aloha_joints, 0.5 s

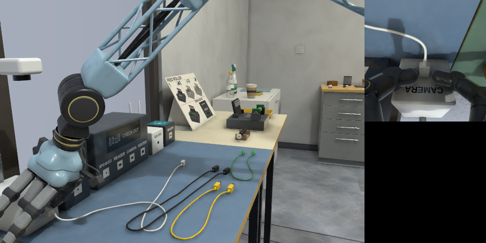R joints -5 58 3 76 -31 25 -41, 977 66 49, 42 -12 -90, 29 96 1, 21, tips 0 -24 158, 30 124 157, 0 21 160, -30 124 157. Torso joints 505. Camera 603 678 382, 11 -97 -21, -99 -11 -1
[-0.089, 1.020, 0.057, 1.325, -0.537, 0.429, -0.716, 0.14, 0.000, -0.024, 0.158, 0.030, 0.124, 0.157, 0.000, 0.021, 0.160, -0.030, 0.124, 0.157, 0.505]

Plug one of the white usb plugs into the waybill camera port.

[-0.116, 0.962, 0.033, 1.418, -0.542, 0.397, -0.681, 0.14, 0.000, -0.024, 0.158, 0.030, 0.125, 0.157, 0.000, 0.021, 0.160, -0.030, 0.125, 0.157, 0.505]
